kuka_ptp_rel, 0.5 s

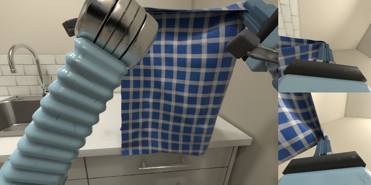R joints -40 55 89 61 16 -21 6, 222 343 1288, 10 76 64, -9 -64 77, 3. L joints 16 -51 18 81 -103 65 -54, -32 460 1314, 0 93 37, 0 -37 93, 3. Torso joints 251. Camera -21 95 1201, 9 95 -29, 100 -9 0

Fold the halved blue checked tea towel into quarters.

R: PTP_REL {A1 -3.72, A2 -0.59, A3 0.93, A4 -6.37, A5 -2.34, A6 1.76, A7 -0.08}
R: GRIP(0.0)
L: PTP_REL {A1 -0.26, A2 3.95, A3 1.58, A4 -7.27, A5 -1.93, A6 -2.84, A7 -3.23}
L: GRIP(0.0)
SET_torso({t1 -0.9})
